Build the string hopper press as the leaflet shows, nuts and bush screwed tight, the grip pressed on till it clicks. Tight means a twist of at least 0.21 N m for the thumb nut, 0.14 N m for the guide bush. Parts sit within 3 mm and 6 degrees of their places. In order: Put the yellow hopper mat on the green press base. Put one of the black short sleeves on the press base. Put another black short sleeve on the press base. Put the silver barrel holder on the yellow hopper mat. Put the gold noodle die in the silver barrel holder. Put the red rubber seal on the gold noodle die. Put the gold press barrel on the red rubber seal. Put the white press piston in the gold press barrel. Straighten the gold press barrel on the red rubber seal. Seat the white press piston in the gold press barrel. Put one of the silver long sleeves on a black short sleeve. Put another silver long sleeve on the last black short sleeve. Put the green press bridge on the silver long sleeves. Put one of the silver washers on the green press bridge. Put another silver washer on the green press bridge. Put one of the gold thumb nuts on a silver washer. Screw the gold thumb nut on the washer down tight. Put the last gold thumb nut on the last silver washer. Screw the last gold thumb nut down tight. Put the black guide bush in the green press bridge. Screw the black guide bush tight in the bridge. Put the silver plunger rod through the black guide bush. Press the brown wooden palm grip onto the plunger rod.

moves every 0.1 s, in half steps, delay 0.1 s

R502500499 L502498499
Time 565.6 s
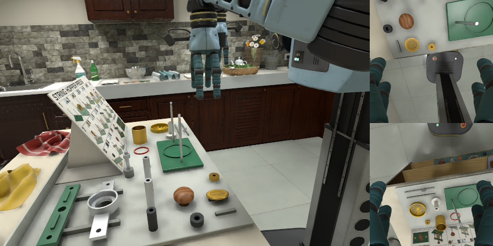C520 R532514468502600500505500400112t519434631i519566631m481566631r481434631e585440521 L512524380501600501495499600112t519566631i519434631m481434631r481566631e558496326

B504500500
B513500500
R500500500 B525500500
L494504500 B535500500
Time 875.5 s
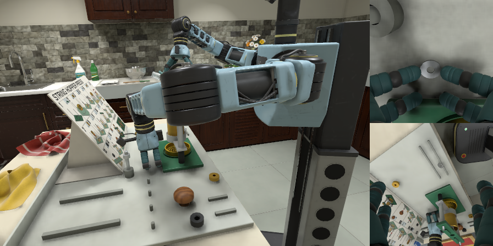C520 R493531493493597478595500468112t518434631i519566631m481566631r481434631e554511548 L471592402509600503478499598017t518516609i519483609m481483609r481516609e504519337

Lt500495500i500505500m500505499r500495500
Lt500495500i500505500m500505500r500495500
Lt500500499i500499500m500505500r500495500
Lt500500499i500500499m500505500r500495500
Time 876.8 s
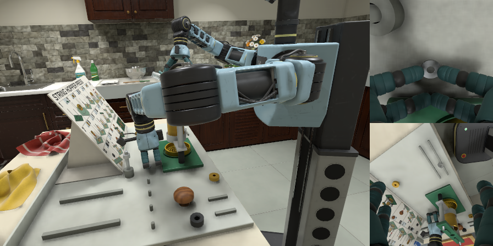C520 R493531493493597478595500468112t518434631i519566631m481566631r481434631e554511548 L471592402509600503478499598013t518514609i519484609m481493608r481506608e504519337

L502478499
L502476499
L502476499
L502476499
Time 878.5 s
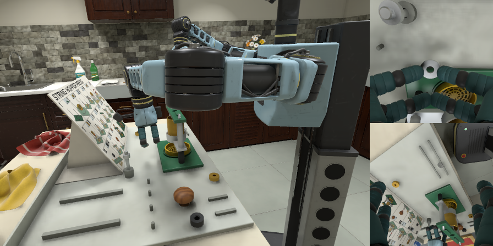C520 R493531493493597478595500468112t518434631i519566631m481566631r481434631e554511548 L471568402507600503478499598013t518513609i519484609m481493608r481506608e506511335

L502400501499500502500e504458507
L502400501
L504400501499500502500
L513408501
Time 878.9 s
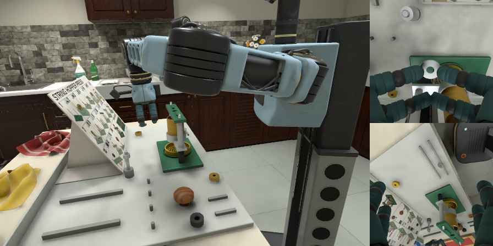C520 R493531493493597478595500468112t518434631i519566631m481566631r481434631e554511548 L471554403506600502478499598013t518513609i519484609m481493608r481506608e506505336

L525422499t500497499i500506496
L545446498
L565468496
L582486498
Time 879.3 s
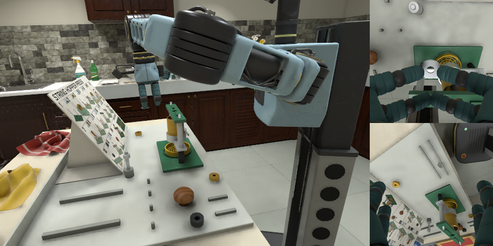C520 R493531493493597478595500468112t518434631i519566631m481566631r481434631e554511548 L476542403505600502478499598012t518513609i519485609m481493608r481506608e508501336

L593496497500500500500
L595504498e522496473
L593512497
L576520497
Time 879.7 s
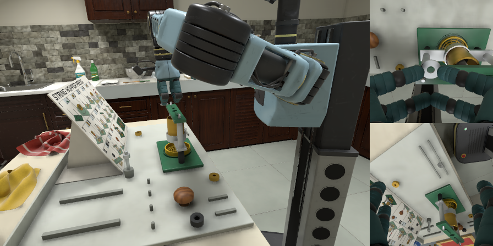C520 R493531493493597478595500468112t518434631i519566631m481566631r481434631e554511547 L491541402504600502478499598012t518514610i519485609m481493608r481506608e511500331

L555528497
L532530497
L516530500
L506520500
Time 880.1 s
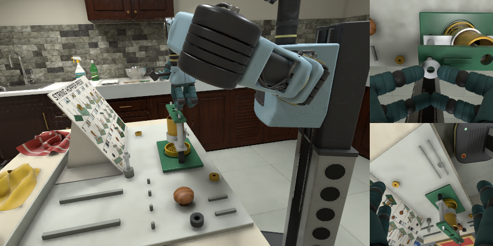C520 R493531493493597478595500468112t518434631i519566631m481566631r481434631e554511547 L499545402504600502478499598012t518514610i519485609m481493608r481506608e514501328

hold
hold
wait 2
L501500498
L501498496
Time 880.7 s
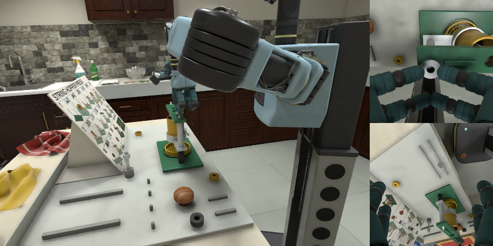C520 R493531493493597478595500468112t518434631i519566631m481566631r481434631e554511547 L500547402505600502478499598012t518514610i519485609m481493608r481506608e513502328

L500498494
hold
L501502496
L499504498
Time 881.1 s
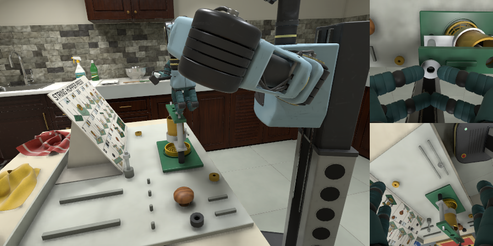C520 R493531493493597478595500468112t518434631i519566631m481566631r481434631e554511547 L499547402505600502478499598012t518514610i519485609m481493608r481506608e514502327

L499506498
hold
L502504499
L502504499
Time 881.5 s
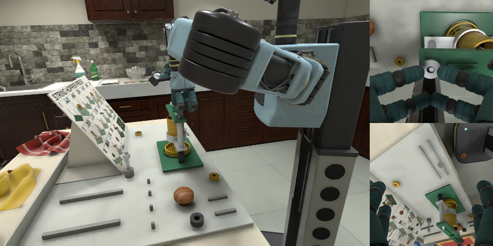C520 R493531493493597478595500468112t518434631i519566631m481566631r481434631e554511547 L499548401505600502478499598012t518514610i519485609m481493608r481506608e514502327

L502504499
L502506499
hold
L502504499i500504497
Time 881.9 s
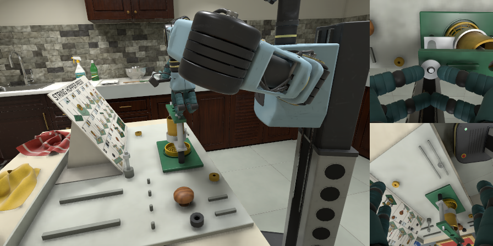C520 R493531493493597478595500468112t518434631i519566631m481566631r481434631e554511547 L499549402505600502478499598012t518514610i519485609m481493608r481506608e514503327

hold
hold
hold
L502502499
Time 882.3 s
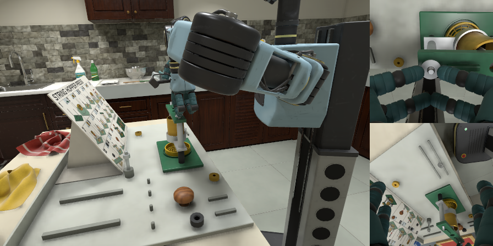C520 R493531493493597478595500468112t518434631i519566631m481566631r481434631e554511547 L499549402505600502478499598012t518513610i519485609m481493608r481506608e514503327

L502504499t500497498i500503498
Lt500499499i500501499m500501499r500499499
L502502499t500501500i500499500m500499500r500501500
Lt500504500i500497500m500497500r500503500
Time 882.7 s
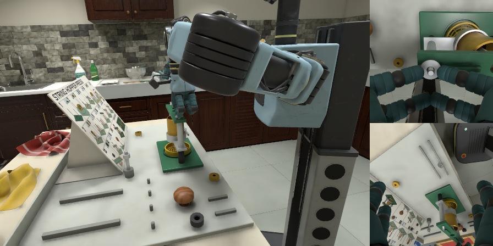C520 R493531493493597478595500468112t518434631i519566631m481566631r481434631e554511547 L499550402505600502478499598013t518513609i519484609m481493608r481506609e513503327

Lt500506500i500494500m500495500r500505500
Lt500507500i500493500m500488500r500514500
Li500497500m500489500
Lt500504500
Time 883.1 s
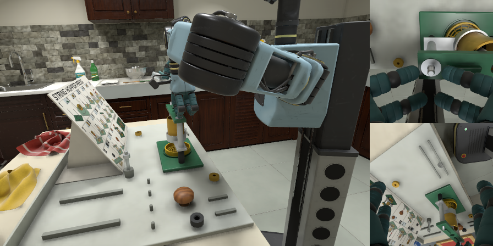C520 R493531493493597478595500468112t518434631i519566631m481566631r481434631e554511547 L499550402505600502478499598024t518519609i519479609m481485609r481514609e513503327

Lt500503500m500496500
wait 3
Lt500501501
L502494499
L502486499t500503501i500498500m500497500r500502500
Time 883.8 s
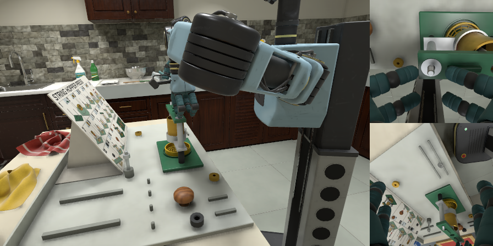C520 R493531493493597478595500468112t518434631i519566631m481566631r481434631e554511547 L499550402505600502478499598027t518522609i519479609m481479609r481521609e513503327

L502474499
L502462499t500504502i500495502m500495502r500505502
L502452499m500496502
L500448500
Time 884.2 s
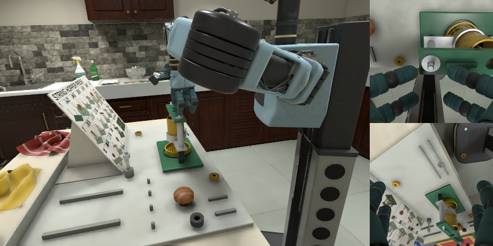C520 R493531493493597478595500468112t518434631i519566631m481566631r481434631e554511547 L499545402505600502478499598033t518526610i519476610m481476610r481524610e514501328

L500460500
hold
hold
hold
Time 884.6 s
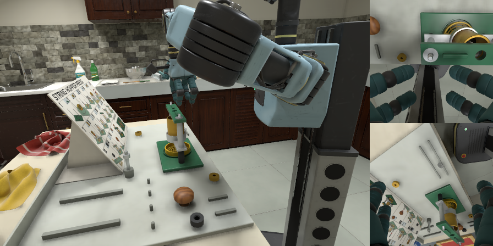C520 R493531493493597478595500468112t518434631i519566631m481566631r481434631e554511547 L499539402505600502478499598036t518527611i519474611m481474611r481526611e514499329

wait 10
R499502496500492500500 L506490486i500499501m500499501r500501501
R496506493498484501500 L511482472t500501501i500498502m500498502r500502502e519496478
R490512488498474501500 L513476459500494500500
R487518485498466499500t500502500i500498500m500498500r500502500 L516476454502488499500t500504503i500496503m500496503r500504503
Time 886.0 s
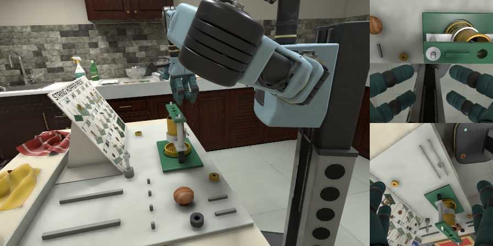C520 R493532493494597477596500472112t518434631i519566631m481566631r481434631e553511547 L499538400505600502478499598038t518527611i519473611m481473611r481527611e515499327

R485520483498460499500t500505502i500494502m500494502r500506502 L516480460502478499500
R485522483496456499500t500505500i500496500m500496500r500504500 L516488468503470497500t500506505i500494505m500494505r500507505
R485522485496456501500t500505500i500496500m500496500r500504500 L514492477503464497500
R486522487496456501500m500498499 L514496482503462497500t500506505i500493505m500493505r500507505
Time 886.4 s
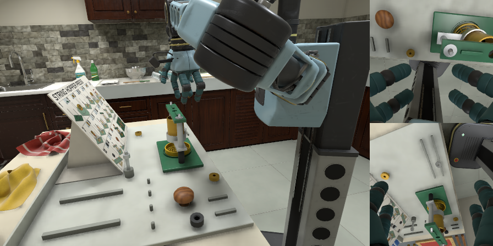C520 R491535490500597475600498493108t518438632i519562632m481562632r481438632e549513545 L502535393505600504468498595046t518531615i519469615m481469615r481531615e520500321

R486522487496456501500t500504499i500497499m500497499r500503499 L514496484503462497500t500504503
R485522485496458501500t500504499i500491499m500492499r500509499 L514498482503462497500t500505505i500494506m500495506r500505506
R485524483498458501500t500505500i500496500m500496500r500504500 L514498482506464498500t500503505
R485524483498458499500t500506501i500491500m500491500r500508500 L514498482506464498500t500504506i500496507m500496507r500504507
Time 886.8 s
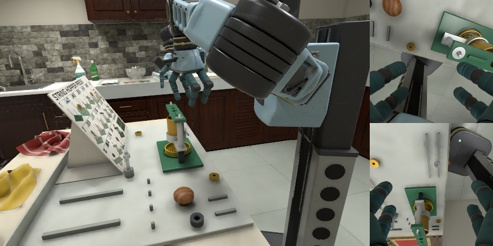C520 R488539488507596473598499520098t518443631i519558631m481558631r481442631e544515542 L504534390505600508447496585060t518538620i519462620m481462620r481538620e524502318

R487524483498456499500t500506501i500495500m500495500 L514498482506464498500t500503505
R487522483496456499500t500510500i500490500m500490500r500510500e472496475 L515498481503462497500t500503506i500496507m500496507r500504507
R485522485496456501500t500503500i500497500m500497500r500503500 L514498482503462497500t500503505e526508482
R485520485496458501500t500506500i500491501m500491501r500509501 L514498484503462497500t500504504i500496504m500496504r500504504
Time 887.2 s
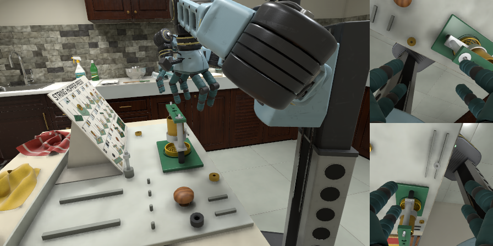C520 R485543485516595474588498547079t518453631i519548631m481548631r481452631e538515537 L506534387504599512428494569070t518543629i519457628m481457628r481543629e530505313

R485522485496458501500t500504497i500496498m500496499r500504499e474488474 L514498484505462496500
R487524483496456501500t500507493i500492490m500492491r500507491 L514500484505462496500t500504501i500496501m500496501r500504501
R491526484498456499500t500507491i500493491m500493491r500507491e475490472 L514498484503464497500r500503500
R500530484497458497500t500504500i500494500m500494501r500506501 L514498484504464499500t500504500i500496500m500496500r500504500
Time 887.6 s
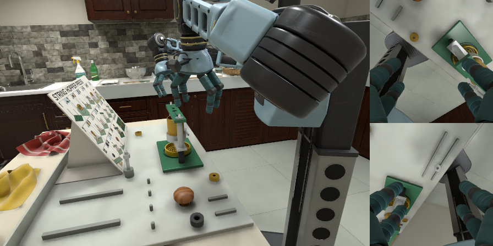C520 R483547483522595477573500568065t518459627i519541627m481541628r481459628e534514532 L508534384502599516414494551079t518548632i519452631m481453631r481547631e535506310

R508534485496458495500t500501496i500498495m500499496r500501496e481498478 L515498485504464499500
R515538487498458492500t500511487i500489487m500489486r500511486 L515498485503462497500t500504500i500496500m500495500r500505500
R520540488497458490500e483494478 L515498485505462496500
R520540488497458490500t500510489i500491489m500491488r500510488e483494478 L514500484505462496500t500504500i500495500m500495500r500505500
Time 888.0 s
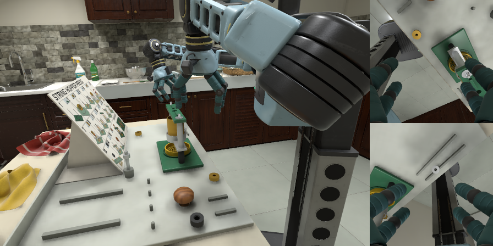C520 R484552481530594481557499582054t519465621i519535622m481535623r481464623e531514529 L510534382500598518406494534085t518551632i519449631m481450631r481550631e538508308

R518538489497458490500t500503496i500498495m500497495r500503495e485488477 L514500484506464498500
R517536487497458490500t500502497i500499497m500498497r500502497 L516498483504464499500t500504500i500495500m500496500r500504500
R520538488497458490500i500498498m500498498r500502498e482498474 L516498483503462497500
R519538486497458490500t500502499i500497499m500498499e481498470 L516498483503462497500t500504500i500496500m500495500r500504500
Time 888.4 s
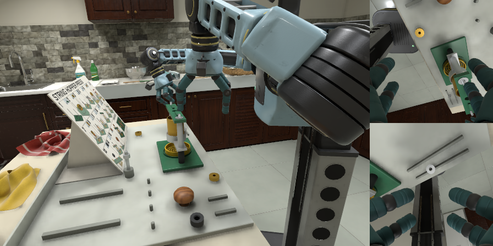C520 R487559479539591488534497594036t519474610i519527611m481527611r481473611e529513526 L512534379497598521401494513094t518555632i519445631m481445631r481555631e543512305

R520540488497458490500t500501500i500499499m500499499r500501499e484494471 L514498484503462497500
R517540487497458490500t500502499i500497499m500497499r500503499e483494468 L514498484503464497500t500504500i500496500m500496500r500505500
R517540487497458490500t500499500i500500499m500500499r500500499 L514496484505464496500m500497500
R520542488497458490500 L515498485506464498500t500504500i500496500m500496500r500504500
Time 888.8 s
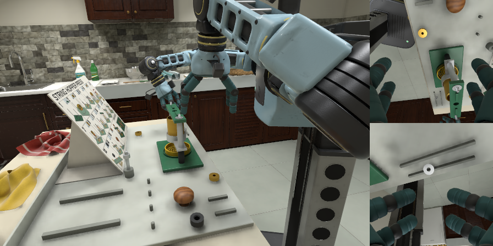C520 R490566477547588498510497599032t519476609i519524610m481525610r481475610e526512521 L514534376493597522401496490103t518560632i519440631m481440631r481559631e548515304

R524546491497458490500t500499501i500501500r500499500e487510475 L515498485504462499500i500497500r500503500
R529548492498460492500e490504478 L511496489503464497500t500503500i500496500m500497500r500503500
R532550497498472494500 L508496492503474497500m500498500
R532548501
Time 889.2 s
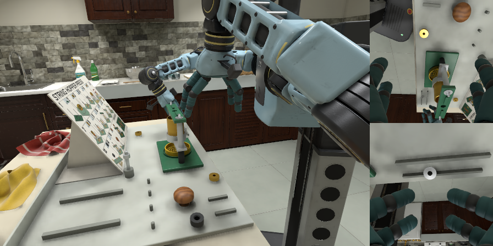C520 R493574475551586509485499599033t519475610i519524609m481525609r481475609e523514516 L516533373490597523405497469112t518564632i519436631m481436631r481564631e552518303

R524534504 L502498499500496500500
hold
hold
hold
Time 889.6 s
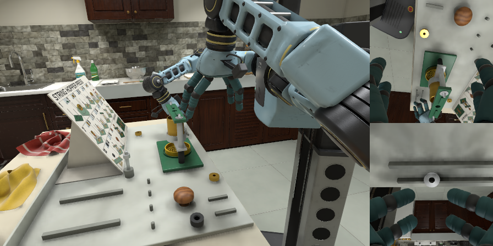C520 R497580475552585512479499598033t519475610i519525609m481525609r481475609e523515517 L516533373489597523407498463112t518565631i519434631m481435631r481565631e552519303

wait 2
R502500501 L503498503
R501500504 L504498505
L504498505
hold
